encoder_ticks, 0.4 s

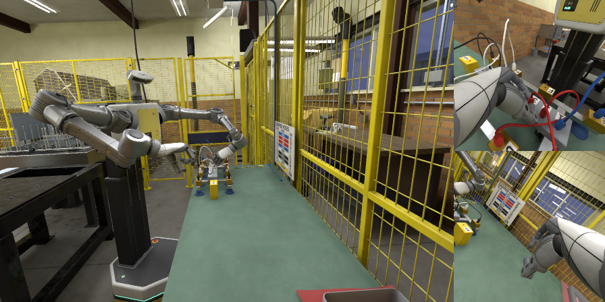R joints 45 105 -76 104 20 30 64, 581 -471 1112, 36 31 -88, 67 57 48, 12, tips 16 30 123, 18 71 124, 7 47 81, -11 43 72. L joints 75 46 -86 88 139 -83 -52, 480 152 950, -61 24 -75, 35 94 1, 2, tips 17 -36 122, 20 -61 123, 7 -48 67, -11 -46 60. Torso joints 788. Base. Camera 944 -1265 1369, -25 94 -22, 97 24 -4
2561,3239,1180,3227,2270,2384,2776,12,16,30,123,18,71,124,7,47,81,-11,43,72,2896,2572,1073,3045,3627,1106,1458,2,17,-36,122,20,-61,123,7,-48,67,-11,-46,60,788,0,0,2048

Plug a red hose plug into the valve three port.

2559,3237,1180,3227,2273,2383,2772,13,16,30,123,18,71,124,7,47,81,-11,43,72,2890,2567,1070,3040,3623,1110,1453,0,19,-57,114,23,-42,112,7,-48,68,-11,-46,61,790,0,0,2048
